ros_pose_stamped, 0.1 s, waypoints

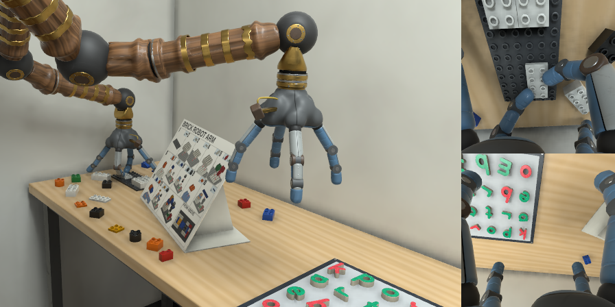R 631 26 268, 0 0 -100, 0 100 0, 195, tips 0 -110 179, 109 0 179, 0 109 179, -109 0 179. L 203 804 18, 0 0 -100, -20 -98 0, 25, tips 0 22 163, 138 0 164, 0 -23 163, -135 0 166. Base. Camera 429 -851 540, 10 96 -25, 99 -9 5
right_pose: {position: {x: 0.6308, y: 0.0261, z: 0.2684}, orientation: {x: 0.000, y: 1.000, z: 0.001, w: 0.002}}
right_gripper: {position: 0.1954}
right_thumb: {thumb_x: 0.0000, thumb_y: -0.1096, thumb_z: 0.1789}
right_index: {index_x: 0.1094, index_y: 0.0000, index_z: 0.1790}
right_middle: {middle_x: 0.0000, middle_y: 0.1094, middle_z: 0.1790}
right_ring: {ring_x: -0.1094, ring_y: 0.0000, ring_z: 0.1790}
left_pose: {position: {x: 0.2027, y: 0.8038, z: 0.0183}, orientation: {x: -0.995, y: 0.103, z: -0.001, w: 0.001}}
left_gripper: {position: 0.0253}
left_thumb: {thumb_x: 0.0000, thumb_y: 0.0220, thumb_z: 0.1627}
left_index: {index_x: 0.1384, index_y: 0.0000, index_z: 0.1642}
left_middle: {middle_x: 0.0000, middle_y: -0.0229, middle_z: 0.1629}
left_ring: {ring_x: -0.1355, ring_y: 0.0000, ring_z: 0.1664}
base: {forward: 0.0000, left: 0.0000, turn_left: 0.000}

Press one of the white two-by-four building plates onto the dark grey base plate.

right_pose: {position: {x: 0.6306, y: 0.0264, z: 0.2681}, orientation: {x: 0.000, y: 1.000, z: -0.001, w: -0.001}}
left_pose: {position: {x: 0.2031, y: 0.8035, z: 0.0109}, orientation: {x: -0.995, y: 0.103, z: -0.001, w: 0.002}}
left_gripper: {position: 0.0102}
left_thumb: {thumb_x: 0.0000, thumb_y: 0.0206, thumb_z: 0.1622}
left_index: {index_x: 0.1392, index_y: 0.0000, index_z: 0.1633}
left_middle: {middle_x: 0.0000, middle_y: -0.0199, middle_z: 0.1611}
left_ring: {ring_x: -0.1391, ring_y: 0.0000, ring_z: 0.1634}
base: {forward: 0.0000, left: 0.0000, turn_left: 0.001}
